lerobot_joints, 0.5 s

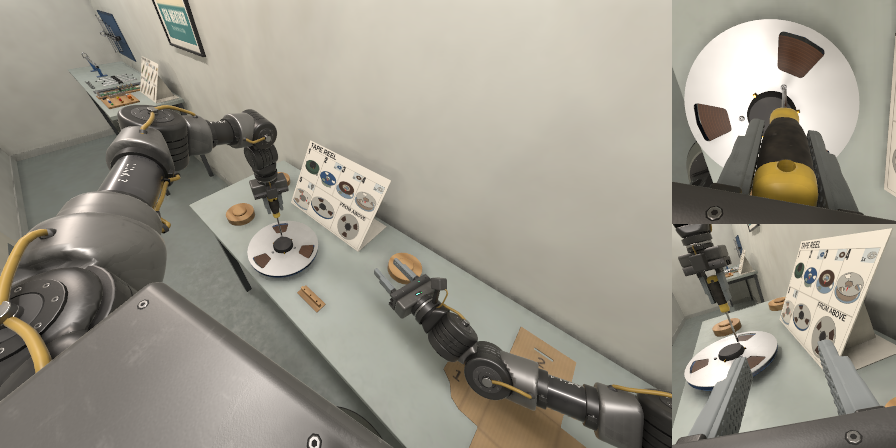R joints 55 21 -109 101 33 -17 -128, 498 97 211, 50 86 -9, 86 -50 0, 55. L joints 92 53 -111 68 -73 9 -20, 549 534 190, 0 0 -100, 81 -58 0, 33. Torso joints 875. Base. Head 30 46. Camera 120 41 752, 60 35 -72, 50 -87 0
{"right_j1.pos": 54.7, "right_j2.pos": 21.0, "right_j3.pos": -109.0, "right_j4.pos": 101.3, "right_j5.pos": 32.9, "right_j6.pos": -16.5, "right_j7.pos": -128.5, "right_grip.pos": 50, "left_j1.pos": 92.3, "left_j2.pos": 53.0, "left_j3.pos": -111.0, "left_j4.pos": 67.9, "left_j5.pos": -72.5, "left_j6.pos": 8.6, "left_j7.pos": -19.6, "left_grip.pos": 30, "t1.pos": 875.1, "forward.pos": 0.0, "left.pos": 0.0, "turn_left.pos": 0.0, "pan.pos": 29.9, "tilt.pos": 46.1}

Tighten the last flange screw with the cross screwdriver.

{"right_j1.pos": 54.1, "right_j2.pos": 20.7, "right_j3.pos": -109.1, "right_j4.pos": 100.3, "right_j5.pos": 33.2, "right_j6.pos": -15.6, "right_j7.pos": -128.6, "right_grip.pos": 50, "left_j1.pos": 90.2, "left_j2.pos": 52.7, "left_j3.pos": -108.4, "left_j4.pos": 66.3, "left_j5.pos": -73.1, "left_j6.pos": 7.5, "left_j7.pos": 40.8, "left_grip.pos": 0, "t1.pos": 881.4, "forward.pos": 0.0, "left.pos": 0.0, "turn_left.pos": 0.0, "pan.pos": 29.9, "tilt.pos": 46.1}
